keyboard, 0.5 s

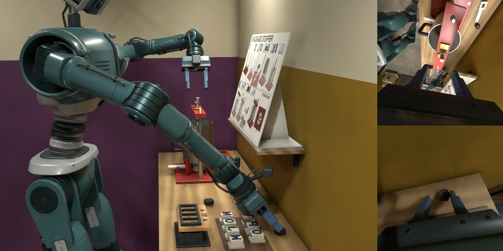R 232 493 1071, 67 74 5, 7 0 -100, 46. L 30 173 1610, 4 87 -49, 100 -1 7, 58. Base. Camera 1326, 0 20 98, 100 1 0

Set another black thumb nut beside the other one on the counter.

R> d5 f3 s10 q2
